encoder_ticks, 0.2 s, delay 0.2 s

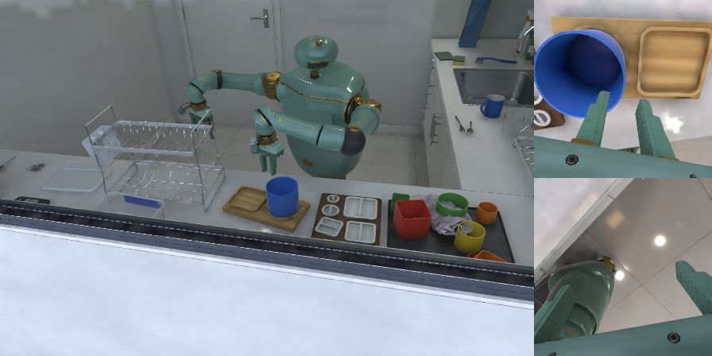R joints 88 78 -63 117 142 -131 87, 419 -386 131, 0 0 -100, 0 -100 0, 110. L joints 112 29 -83 95 145 -126 118, 507 115 183, 0 0 -100, 9 -100 0, 30. Torso joints 248. Base. Camera 1330 998 994, -55 -60 -57, -70 71 -7
3055,2933,1333,3385,3661,558,3040,110,3323,2374,1107,3134,3697,609,3396,30,248,0,0,2048

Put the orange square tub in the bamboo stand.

3055,2933,1333,3385,3661,558,3041,110,3337,2440,1093,3189,3692,615,3416,30,248,0,0,2048
